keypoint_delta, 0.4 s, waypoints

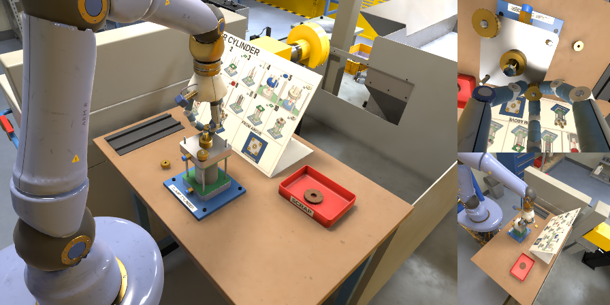R -38 482 685, 0 100 0, -43 0 90, 20, tips 0 -18 145, 15 9 145, -15 10 145. Base. Camera 646, 2 64 77, 100 -3 0

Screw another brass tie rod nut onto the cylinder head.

R500498499502501496498501505t500499500i501500500m499500500 B500500500
